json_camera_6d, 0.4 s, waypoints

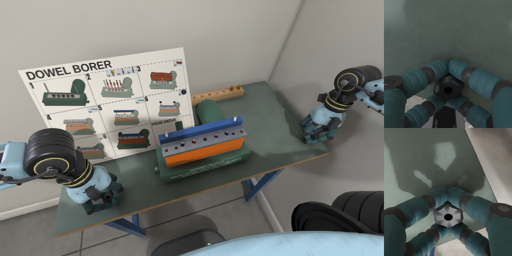R 414 31 574, -2 69 72, 97 18 -14, 0, tips 19 -6 130, 19 6 130, -19 7 130, -19 -4 130. L -230 192 450, 7 67 74, 75 -53 41, 0, tips 19 7 129, 19 -7 129, -19 -8 129, -19 8 129. Base. Head -17 52. Camera 1295, 0 -61 -79
{"right": {"position": [0.414, 0.031, 0.574], "rotation": [0.225, -0.699, 0.679, 0.974, 0.175, -0.142], "gripper": 0.000, "thumb": [0.019, -0.006, 0.130], "index": [0.019, 0.006, 0.130], "middle": [-0.019, 0.007, 0.130], "ring": [-0.019, -0.004, 0.130]}, "left": {"position": [-0.230, 0.192, 0.450], "rotation": [-0.663, -0.521, 0.537, 0.745, -0.527, 0.409], "gripper": 0.000, "thumb": [0.019, 0.007, 0.129], "index": [0.019, -0.007, 0.129], "middle": [-0.019, -0.008, 0.129], "ring": [-0.019, 0.008, 0.129]}, "base": [0.000, 0.000, 0.000], "head": [-0.295, 0.907]}

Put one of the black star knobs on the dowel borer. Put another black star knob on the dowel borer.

{"right": {"position": [0.365, -0.007, 0.519], "rotation": [-0.309, -0.684, 0.661, 0.950, -0.247, 0.189], "gripper": 0.000, "thumb": [0.019, 0.002, 0.127], "index": [0.019, -0.009, 0.123], "middle": [-0.019, -0.006, 0.124], "ring": [-0.019, 0.009, 0.123]}, "left": {"position": [-0.202, 0.133, 0.410], "rotation": [-0.946, -0.182, 0.268, 0.310, -0.750, 0.584], "gripper": 0.000, "thumb": [0.018, 0.001, 0.126], "index": [0.019, 0.001, 0.125], "middle": [-0.019, 0.001, 0.125], "ring": [-0.019, 0.000, 0.125]}, "base": [0.000, 0.000, 0.000], "head": [-0.293, 0.907]}
